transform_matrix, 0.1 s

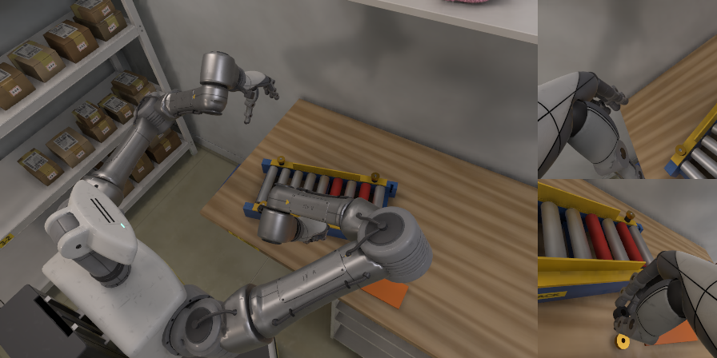R 467 -207 101, 1 0 -100, 91 -41 1, 11, tips 16 35 134, 26 63 136, 7 62 135, -11 47 60. L 640 68 348, 0 0 -100, -100 0 0, 104, tips 9 10 133, 25 -112 135, 7 -113 135, -11 -113 131. Base. Camera 59 -505 1103, 41 43 -80, 59 -80 -12
right matrix: 0.414 0.910 0.009 0.467 0.910 -0.414 0.004 -0.207 0.008 0.006 -1.000 0.101; gripper: 0.011; thumb: 0.016 0.035 0.134; index: 0.026 0.063 0.136; middle: 0.007 0.062 0.135; ring: -0.011 0.047 0.060
left matrix: 0.000 -1.000 -0.002 0.640 -1.000 0.000 0.002 0.068 -0.002 0.002 -1.000 0.348; gripper: 0.104; thumb: 0.009 0.010 0.133; index: 0.025 -0.112 0.135; middle: 0.007 -0.113 0.135; ring: -0.011 -0.113 0.131
base: 0.000 0.000 0.000

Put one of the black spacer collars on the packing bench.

right matrix: 0.419 0.908 -0.004 0.464 0.908 -0.419 0.000 -0.206 -0.002 -0.003 -1.000 0.061; gripper: 0.000; thumb: 0.017 0.049 0.130; index: 0.024 0.053 0.133; middle: 0.007 0.058 0.133; ring: -0.011 0.046 0.060
left matrix: 0.000 -1.000 -0.001 0.640 -1.000 0.000 0.002 0.068 -0.002 0.001 -1.000 0.348
